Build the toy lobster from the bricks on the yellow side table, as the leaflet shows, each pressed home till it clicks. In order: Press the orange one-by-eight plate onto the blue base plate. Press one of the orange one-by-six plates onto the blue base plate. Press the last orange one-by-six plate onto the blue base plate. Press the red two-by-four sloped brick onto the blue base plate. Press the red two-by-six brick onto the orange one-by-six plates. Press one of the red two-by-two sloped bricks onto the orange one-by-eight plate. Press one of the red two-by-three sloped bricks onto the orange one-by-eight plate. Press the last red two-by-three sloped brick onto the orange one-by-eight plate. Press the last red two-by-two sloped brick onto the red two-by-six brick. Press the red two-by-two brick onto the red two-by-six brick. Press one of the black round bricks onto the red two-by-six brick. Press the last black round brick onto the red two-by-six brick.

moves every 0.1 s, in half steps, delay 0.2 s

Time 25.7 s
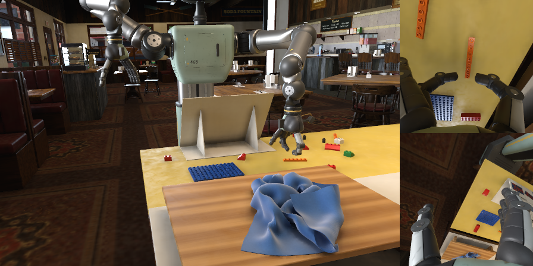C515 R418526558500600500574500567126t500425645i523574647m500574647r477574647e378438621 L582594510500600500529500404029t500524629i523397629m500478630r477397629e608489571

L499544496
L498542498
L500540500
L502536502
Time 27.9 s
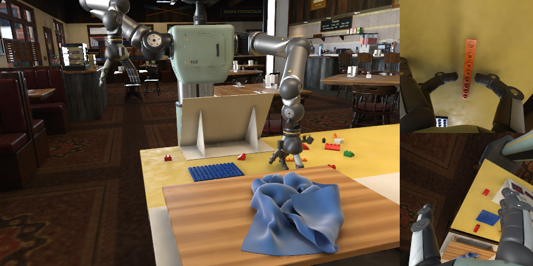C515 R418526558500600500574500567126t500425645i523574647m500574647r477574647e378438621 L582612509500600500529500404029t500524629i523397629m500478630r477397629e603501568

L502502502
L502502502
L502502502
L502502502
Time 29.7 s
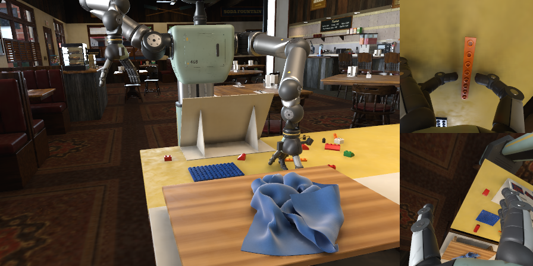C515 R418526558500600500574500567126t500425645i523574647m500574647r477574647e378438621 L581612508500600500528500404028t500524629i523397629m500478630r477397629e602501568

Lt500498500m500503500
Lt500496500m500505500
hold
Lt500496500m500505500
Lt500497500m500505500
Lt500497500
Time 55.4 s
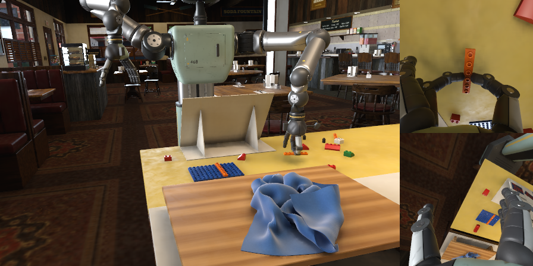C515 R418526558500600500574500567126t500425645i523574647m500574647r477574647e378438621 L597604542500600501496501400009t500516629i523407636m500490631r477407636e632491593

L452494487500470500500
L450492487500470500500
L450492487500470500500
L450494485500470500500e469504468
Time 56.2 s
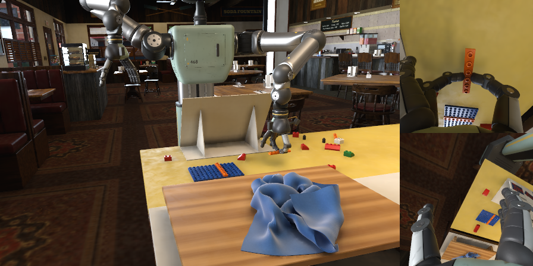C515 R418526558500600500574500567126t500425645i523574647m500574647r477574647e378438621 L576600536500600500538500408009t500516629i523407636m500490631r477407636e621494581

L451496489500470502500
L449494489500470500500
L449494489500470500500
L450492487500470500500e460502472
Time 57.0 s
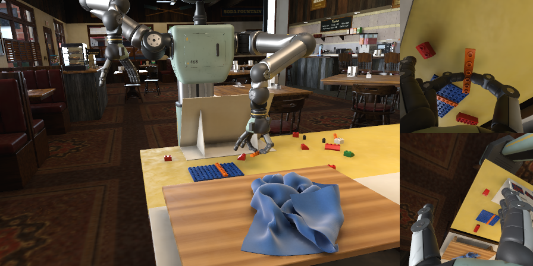C515 R418526558500600500574500567126t500425645i523574647m500574647r477574647e378438621 L553599530500600500576500435009t500516629i523407636m500490631r477407636e606497569

L452502487500470500500
L450504485500470500500
L452504487500470500500e451500479
L454504487498470502500e451492479
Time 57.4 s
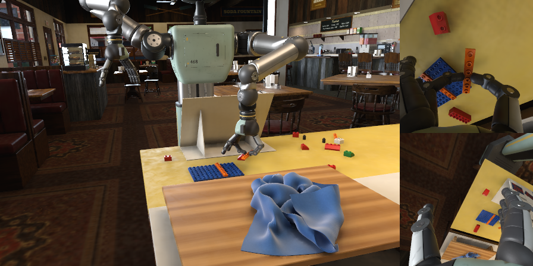C515 R418526558500600500574500567126t500425645i523574647m500574647r477574647e378438621 L542599527500600500589500454009t500516629i523407636m500490631r477407636e596501565

L456504488498470500500
L454504487500470500500
L451504489500470502500
L449502489500470502500
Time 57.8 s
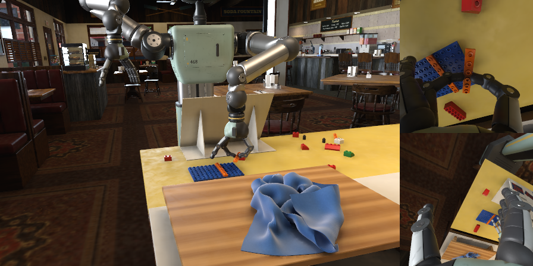C515 R418526558500600500574500567126t500425645i523574647m500574647r477574647e378438621 L532601523500600500597500475009t500516629i523407636m500490631r477407636e585501561

L452504487498470500500
L450504487498470500500
L450504487500470500500
L452504487500472500500
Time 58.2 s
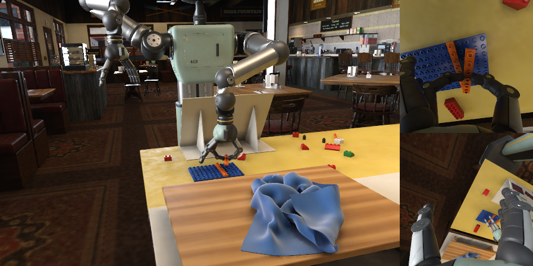C515 R418526558500600500574500567126t500425645i523574647m500574647r477574647e378438621 L520602520500600500600500499009t500516629i523407636m500490631r477407636e574504559

L459506488498476500500
L469510492498480500500
L482516499500488502500
L496520501
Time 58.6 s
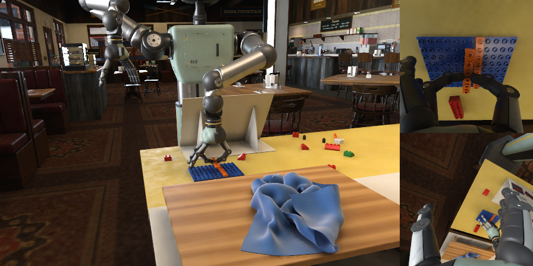C515 R418526558500600500574500567126t500425645i523574647m500574647r477574647e378438621 L510604517500600500598500519009t500516629i523407636m500490631r477407636e563507559

L502514502
L502502502498500500500
L502498502
hold
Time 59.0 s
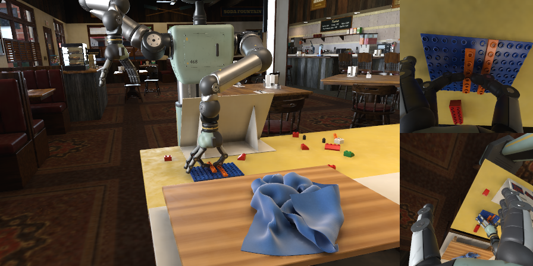C515 R418526558500600500574500567126t500425645i523574647m500574647r477574647e378438621 L509607517500600500598500522009t500516629i523407636m500490631r477407636e562509559

L502498502
hold
L502498502
L504500503
L506504503
L508506501
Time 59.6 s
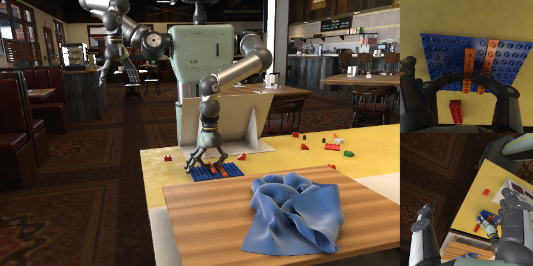C515 R418526558500600500574500567126t500425645i523574647m500574647r477574647e378438621 L509607517500600499598500522009t500516629i523407636m500490631r477407636e563509559

L508506501
hold
hold
hold
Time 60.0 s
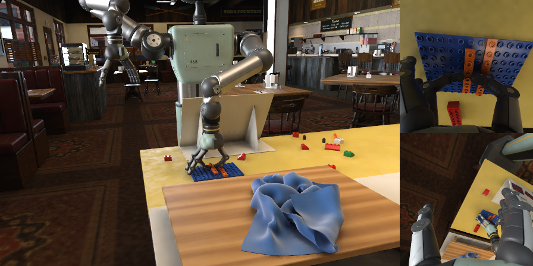C515 R418526558500600500574500567126t500425645i523574647m500574647r477574647e378438621 L510609517500600499598500522009t500516629i523407636m500490631r477407636e563510560

hold
L502500502
hold
L502500502
L502500502
hold
L502500502
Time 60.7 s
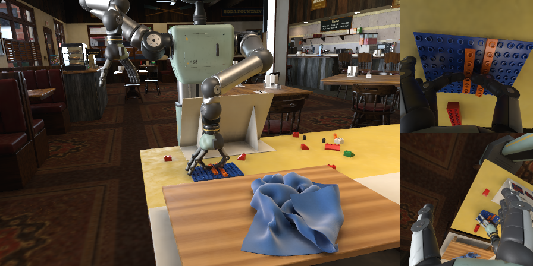C515 R418526558500600500574500567126t500425645i523574647m500574647r477574647e378438621 L510609517500600499598500522009t500516629i523407636m500490631r477407636e563510560

hold
L501500504
L501502504
hold
L502504502
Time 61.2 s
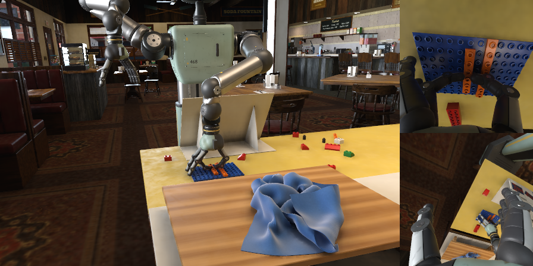C515 R418526558500600500574500567126t500425645i523574647m500574647r477574647e378438621 L510610517500600499598500522009t500516629i523407636m500490631r477407636e563511560

hold
L502498502
Lt500495498i500495496m500508496r500495496
hold
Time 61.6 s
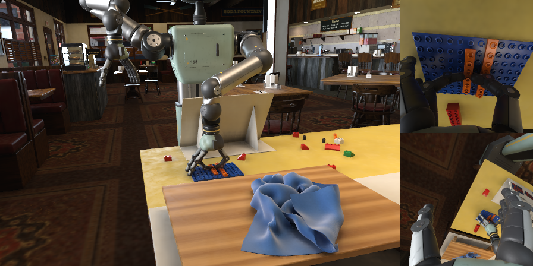C515 R418526558500600500574500567126t500425645i523574647m500574647r477574647e378438621 L510610517500600499598500522009t500516629i523407636m500490631r477407636e563511560

hold
hold
hold
Lt500496498m500506497
Lt500499499m500502499
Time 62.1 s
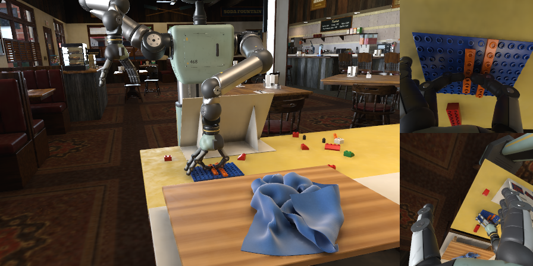C515 R418526558500600500574500567126t500425645i523574647m500574647r477574647e378438621 L510610517500600499598500522011t500517629i523402632m500488631r477402632e563511560

Lt500501500m500499500
hold
Lt500502500m500498500
Lm500498500
Lt500504500m500496500
Lt500508501i500499499m500492500r500499499
Lt500508500i500498499m500493500r500497499
Lr500496498
Li500499500m500498500r500498499
Lt500502499i500498499r500499499
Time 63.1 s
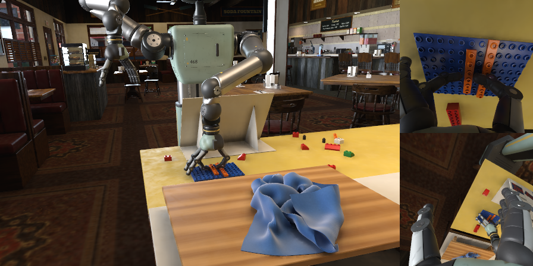C515 R418526558500600500574500567126t500425645i523574647m500574647r477574647e378438621 L510610517500600499598500522024t500523630i523401631m500482631r477399631e563511560

Li500498498
Lt500500499
Lt500498501i500499499
L500496502t500497501
L500494502t500496501
L502490502
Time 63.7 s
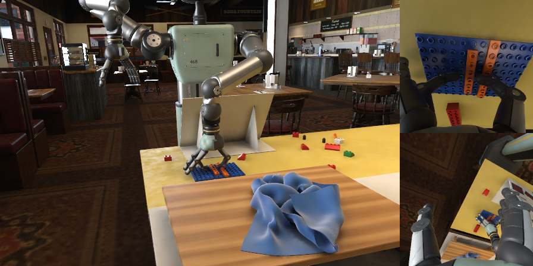C515 R418526558500600500574500567126t500425645i523574647m500574647r477574647e378438621 L510610517500600499598500522026t500525628i523398629m500481631r477398629e563511560

L501488504
L502488502
L502488502t500499500
hold
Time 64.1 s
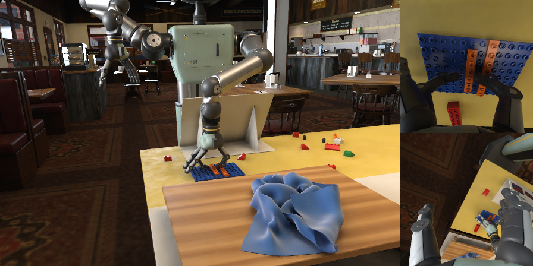C515 R418526558500600500574500567126t500425645i523574647m500574647r477574647e378438621 L510608517500600499598500522023t500522629i523397629m500481631r477398629e564510560

hold
hold
hold
hold
hold
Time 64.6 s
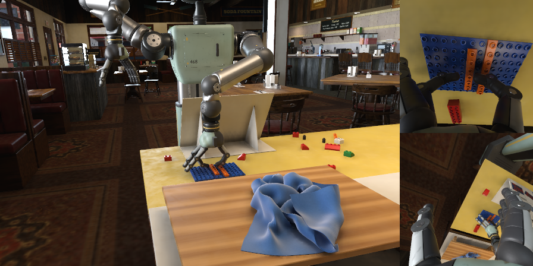C515 R418526558500600500574500567126t500425645i523574647m500574647r477574647e378438621 L510607517500600499598500522022t500521629i523397629m500481631r477398629e564509559

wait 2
L504498503t500497500m500504500
L506498503t500495500m500505500
L506498503m500505500
Lt500496500m500505500
Lt500497500m500505500
Lt500497500m500505500
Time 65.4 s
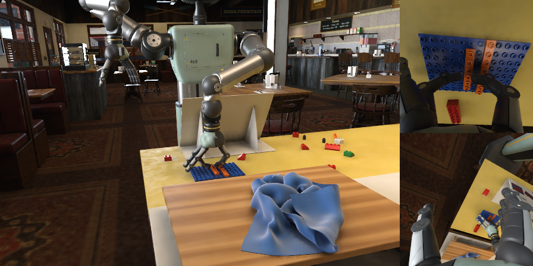C515 R418526558500600500574500567126t500425645i523574647m500574647r477574647e378438621 L511607517500600499598500522013t500517629i523397629m500486631r477398629e565509560

Lt500496500
Lt500496500
Lt500499499m500503499
Lt500498498i500503503m500506497r500504503
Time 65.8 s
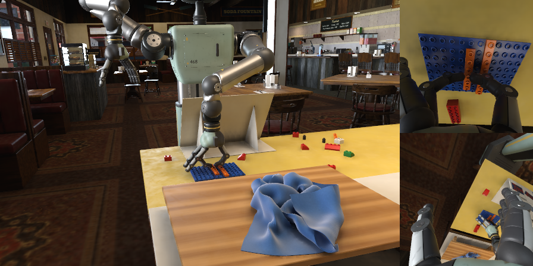C515 R418526558500600500574500567126t500425645i523574647m500574647r477574647e378438621 L511607517500600499598500522005t500514630i523397629m500490631r477398629e565509559

L504498503t500500499i500500501m500501500r500500499
L506498503t500498500m500498501r500499499
L508498501i500499499
L506498501
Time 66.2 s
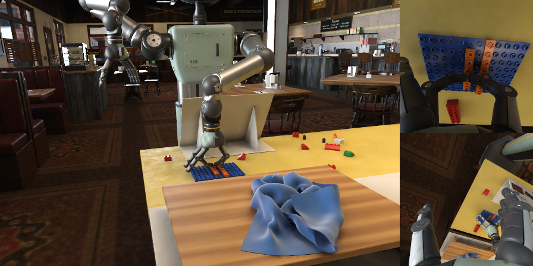C515 R418526558500600500574500567126t500425645i523574647m500574647r477574647e378438621 L511607517500600499598500522002t500512629i523398630m500493630r477399630e565509560

Li500498498m500499500
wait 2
L502502502
L502506502
L502510502
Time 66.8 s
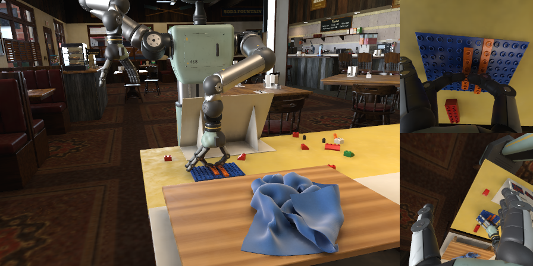C515 R418526558500600500574500567126t500425645i523574647m500574647r477574647e378438621 L512607517500600499598500522002t500511629i523400631m500491631r477397629e565509560

L502512502
L502514502
L502514502
L502516502i500498498
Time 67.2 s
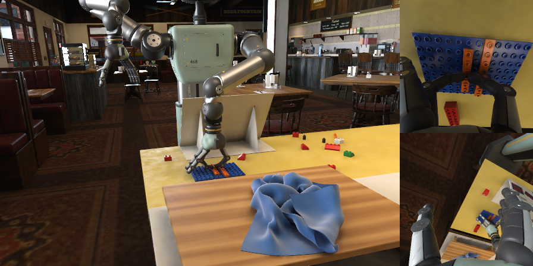C515 R418526558500600500574500567126t500425645i523574647m500574647r477574647e378438621 L512609517500600499598500522003t500511628i523400631m500490630r477397629e565510560

L502516502502500500500t500499500i500499499m500503499r500502502
L502514502t500497499i500502502m500506498r500506505
L502516502t500496499i500505504m500508497
L502518502t500496499i500507506r500506505
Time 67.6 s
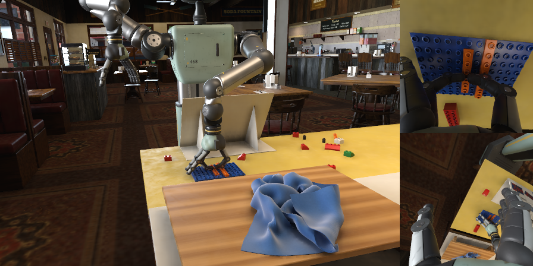C515 R418526558500600500574500567126t500425645i523574647m500574647r477574647e378438620 L512610517500600500598500522003t500511627i523400632m500490629r477398629e564511560

Li500507505r500506505
Li500506504r500506505
L504520503i500504503m500507497r500507505
Lr500507504
